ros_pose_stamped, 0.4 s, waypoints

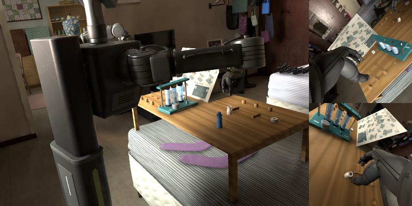R 584 -175 337, 0 1 -100, 61 79 0, 44, tips 13 11 104, 20 68 106, 5 68 105, -8 34 55, -18 32 50. L 479 305 482, 1 0 -100, -91 42 -1, 44, tips 12 -11 105, 20 -67 105, 5 -67 105, -8 -34 55, -18 -33 50. Base. Camera -429 -802 698, 63 71 -31, 72 -68 -10
right_pose: {position: {x: 0.5838, y: -0.1751, z: 0.3366}, orientation: {x: -0.322, y: -0.947, z: -0.002, w: 0.002}}
right_gripper: {position: 0.0445}
right_thumb: {thumb_x: 0.0132, thumb_y: 0.0108, thumb_z: 0.1043}
right_index: {index_x: 0.0203, index_y: 0.0678, index_z: 0.1056}
right_middle: {middle_x: 0.0054, middle_y: 0.0680, middle_z: 0.1053}
right_ring: {ring_x: -0.0080, ring_y: 0.0338, ring_z: 0.0550}
right_little: {little_x: -0.0176, little_y: 0.0324, little_z: 0.0498}
left_pose: {position: {x: 0.4790, y: 0.3048, z: 0.4818}, orientation: {x: -0.540, y: 0.842, z: -0.003, w: 0.002}}
left_gripper: {position: 0.0437}
left_thumb: {thumb_x: 0.0125, thumb_y: -0.0108, thumb_z: 0.1046}
left_index: {index_x: 0.0204, index_y: -0.0669, index_z: 0.1054}
left_middle: {middle_x: 0.0050, middle_y: -0.0672, middle_z: 0.1054}
left_ring: {ring_x: -0.0080, ring_y: -0.0337, ring_z: 0.0551}
left_little: {little_x: -0.0178, little_y: -0.0325, little_z: 0.0499}
base: {forward: 0.0000, left: 0.0000, turn_left: 0.000}

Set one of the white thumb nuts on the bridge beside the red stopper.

right_pose: {position: {x: 0.6098, y: -0.3510, z: 0.2885}, orientation: {x: -0.444, y: -0.896, z: -0.001, w: 0.000}}
right_gripper: {position: 0.0447}
right_thumb: {thumb_x: 0.0131, thumb_y: 0.0111, thumb_z: 0.1043}
right_index: {index_x: 0.0203, index_y: 0.0680, index_z: 0.1056}
right_middle: {middle_x: 0.0053, middle_y: 0.0684, middle_z: 0.1052}
right_ring: {ring_x: -0.0080, ring_y: 0.0345, ring_z: 0.0547}
right_little: {little_x: -0.0174, little_y: 0.0324, little_z: 0.0500}
left_pose: {position: {x: 0.4790, y: 0.3043, z: 0.4820}, orientation: {x: -0.540, y: 0.842, z: -0.003, w: 0.002}}
left_gripper: {position: 0.0436}
left_thumb: {thumb_x: 0.0125, thumb_y: -0.0109, thumb_z: 0.1046}
left_index: {index_x: 0.0204, index_y: -0.0662, index_z: 0.1054}
left_middle: {middle_x: 0.0050, middle_y: -0.0673, middle_z: 0.1054}
left_little: {little_x: -0.0175, little_y: -0.0325, little_z: 0.0496}
